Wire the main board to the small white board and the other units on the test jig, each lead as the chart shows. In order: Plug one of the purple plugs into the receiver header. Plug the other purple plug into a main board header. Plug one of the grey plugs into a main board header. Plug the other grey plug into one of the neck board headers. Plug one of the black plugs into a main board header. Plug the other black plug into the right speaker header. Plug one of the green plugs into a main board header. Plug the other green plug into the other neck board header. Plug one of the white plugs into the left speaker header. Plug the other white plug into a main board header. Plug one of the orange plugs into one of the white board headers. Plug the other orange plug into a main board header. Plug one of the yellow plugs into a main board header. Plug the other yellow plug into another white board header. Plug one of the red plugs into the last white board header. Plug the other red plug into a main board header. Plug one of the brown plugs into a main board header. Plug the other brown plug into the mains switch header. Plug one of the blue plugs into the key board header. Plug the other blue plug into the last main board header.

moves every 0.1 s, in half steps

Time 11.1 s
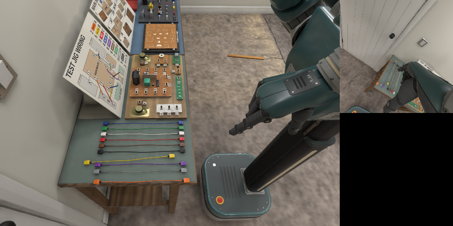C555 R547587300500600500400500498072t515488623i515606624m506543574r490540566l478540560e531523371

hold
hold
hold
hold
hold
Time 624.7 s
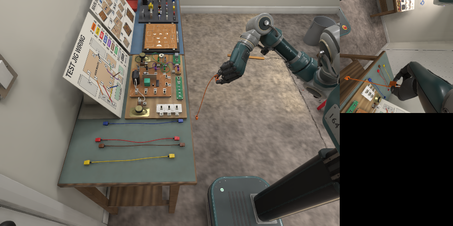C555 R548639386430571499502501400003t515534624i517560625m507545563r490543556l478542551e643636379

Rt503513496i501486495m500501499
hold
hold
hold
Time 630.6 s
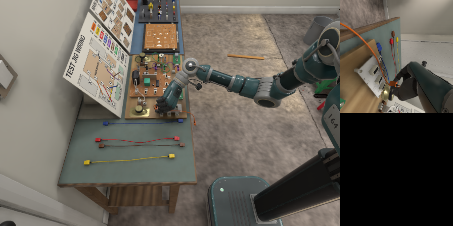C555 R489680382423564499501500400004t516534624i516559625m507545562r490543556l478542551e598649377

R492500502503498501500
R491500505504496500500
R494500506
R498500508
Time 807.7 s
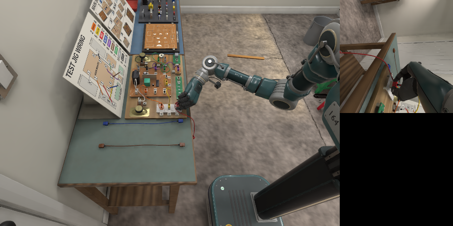C555 R513684388426567491499485401003t513534624i516559626m507545563r490543556l478542551e614650375

hold
Rt507515495
hold
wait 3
R503506498502500499500
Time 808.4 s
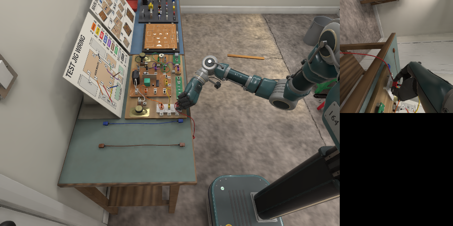C555 R513684388426567491499485401003t514534624i516559626m507545563r490543556l478542551e614650375

R502504496503498498500
R502504496506496499500
R502502496506496499500t508515495
R502502496506498499500
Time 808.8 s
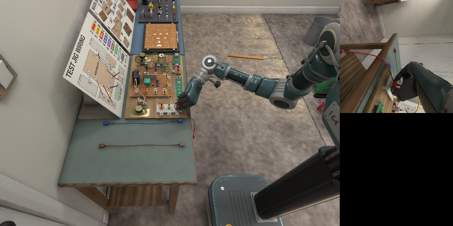C555 R512684388427568492501489401003t515533624i516559626m507545563r490543556l478542551e614649376

R501500497504498500500
R502500496504496500500
R502500496504496500500
hold
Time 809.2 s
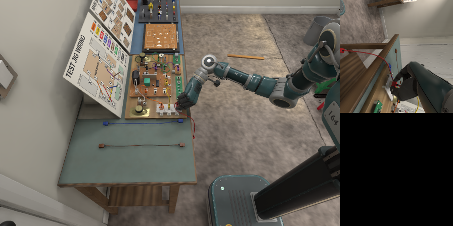C555 R512683388427568493502492400004t517533624i516559626m507545563r490543556l478542551e614649377

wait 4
Rt504516495
hold
hold
R502498496
R502496496
R502496496
hold
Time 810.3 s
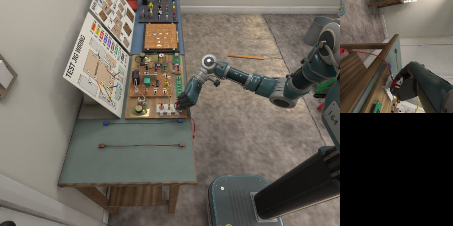C555 R512683388427568493503492400004t517533624i516558625m507545563r490543556l478542551e614649377

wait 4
Rt502516495
hold
hold
Rt501508497i501492497
Rt501500500i500501500
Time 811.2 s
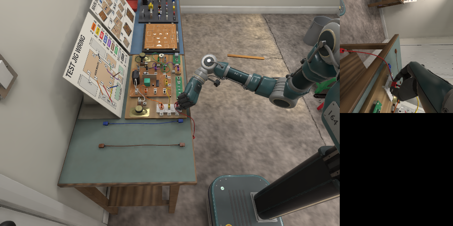C555 R512683388427568493503492400005t517532624i516558625m507545562r490543556l478542551e614649377

Rt500499500
Rt501499500i500502500
Rt501499500i500502500
Rt501498500i500503500
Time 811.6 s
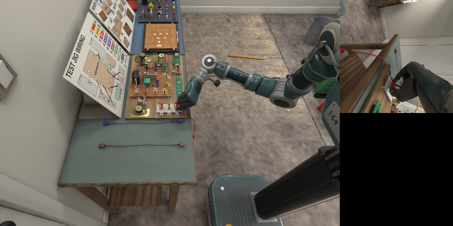C555 R512683388427568492503492400008t517529625i516561626m507545562r490543556l478542551e615649377

Rt500498500
hold
Rt499501500i499502500m500499505r500498504l500498504
Rt498501500m500499506r500499504l500499503
Rm499500506r500498507l501498506
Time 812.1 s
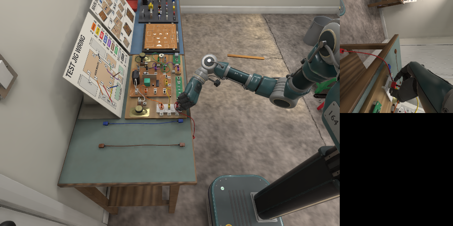C555 R512683388427568492503492400010t516529625i516564626m507544567r490541559l478540553e615649377

Rm499500504l500499503
Rm499501504r500500503l500500503
R504494500t500499500i500501500m500500502r500500502l500500502
R509488499m500500502r500500502
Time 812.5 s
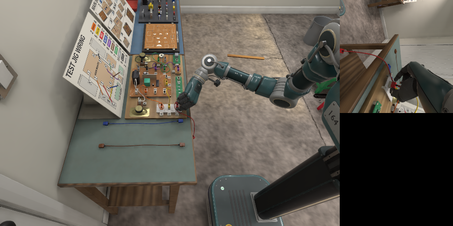C555 R513682388427568492503492400011t515529625i516565626m506544571r490541564l478540558e615649377

R514484501t500498500i500502500m500500502
R522480501503498501500m500500502r500500501l501500501
R531478501504496502500t500498500m500500502
R539476500504496502500i499501500
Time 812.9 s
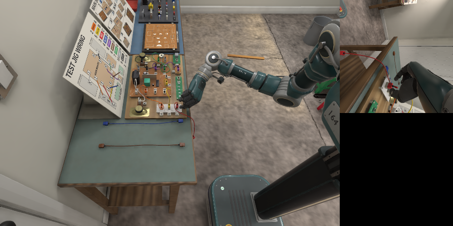C555 R517678388427567492504493400014t515527625i516567626m506544574r490541566l479539559e619648378

R548478503505494504500i499501500e535494496
R553484504505492504500t500499500
R553494504505490504500i500501500
R550504503506488506500
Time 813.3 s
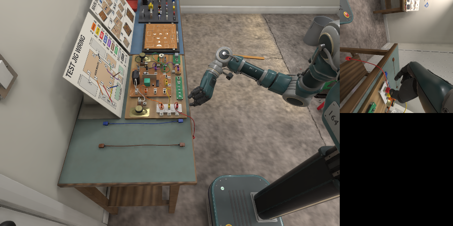C555 R528675389425566491510497401015t515526625i515568626m506544574r490541566l479539559e628646377

R548512503505488504500
R546520504504488502500
R543526503502486503500t500499500i500501500
R541534499501486502500
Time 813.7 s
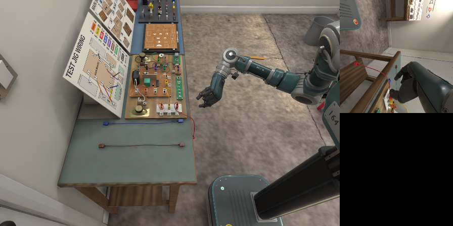C555 R538679390424563485519500402016t515525625i515568626m506544574r490541566l479539559e634643377

R538538499501486502500e509496499
R537540500499486503500
R535542501498486501500
R531544501500484500500
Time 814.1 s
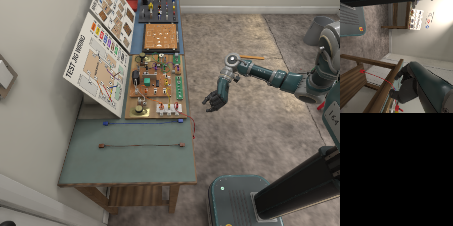C555 R546688390425562477530500405017t515525625i515569626m506544574r490541566l479539559e637642377

R524544502502484499500
R518546499501482497500
R511548496501482495500
R505552497500482493500
